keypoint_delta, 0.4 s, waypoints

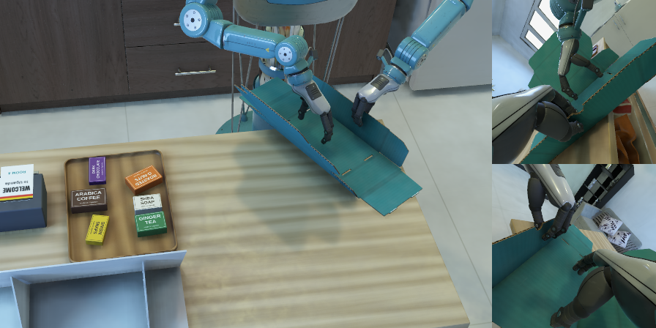R 249 1383 1439, 0 100 0, 61 0 -79, 88, tips 15 -5 124, 21 98 125, 4 99 125. L 372 1377 1467, -21 96 -19, 71 28 64, 0, tips 15 -39 123, 21 -51 124, 3 -51 125. Base. Camera 2222, 4 73 68, 100 -5 0

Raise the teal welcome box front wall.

R489499493467500460532500541t500500500i500500500m500500500 L451501557519500486535499476t505464479i498520489m502516491
